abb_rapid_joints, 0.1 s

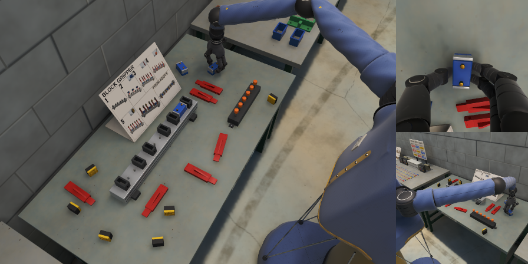R joints 96 39 -125 60 -64 18 -50, 936 -524 36, 0 0 -100, -96 27 -1, 35, tips 0 -29 177, 15 28 178, -15 28 178. Torso joints 730. Base. Camera 320 739 1379, 29 -50 -82, -87 -50 0
MoveAbsJ [95.5,38.6,-124.9,59.7,-63.9,18.4,-50.1], vmax, fine, tool0;
g_MoveTo 34.8;
Set_thumb [0.0,-29.4,176.8];
Set_index [15.2,27.9,178.3];
Set_middle [-15.2,27.8,178.5];
Set_torso [730.5];
Set_base [0.0,0.0,0.0];

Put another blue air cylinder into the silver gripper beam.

MoveAbsJ [95.6,38.6,-124.9,59.8,-63.9,18.4,-50.1], vmax, fine, tool0;
g_MoveTo 18.8;
Set_thumb [0.0,-0.5,164.3];
Set_index [15.2,4.4,169.8];
Set_middle [-15.2,4.3,170.0];
